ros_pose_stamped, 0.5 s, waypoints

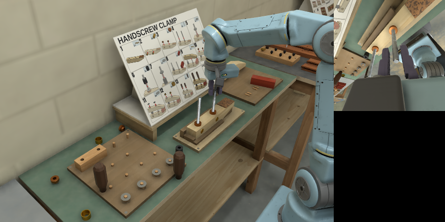R 464 -34 146, 0 0 -100, -58 -81 0, 20. Base. Camera 15 722 665, 54 -62 -57, -76 -65 0
pose: {position: {x: 0.4640, y: -0.0343, z: 0.1462}, orientation: {x: -0.952, y: 0.307, z: 0.002, w: 0.001}}
gripper: {position: 0.0204}
base: {forward: 0.0000, left: 0.0000, turn_left: 0.000}

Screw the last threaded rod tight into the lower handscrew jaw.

pose: {position: {x: 0.4553, y: -0.0347, z: 0.1457}, orientation: {x: -0.984, y: -0.178, z: 0.002, w: 0.000}}
base: {forward: 0.0000, left: 0.0001, turn_left: 0.000}
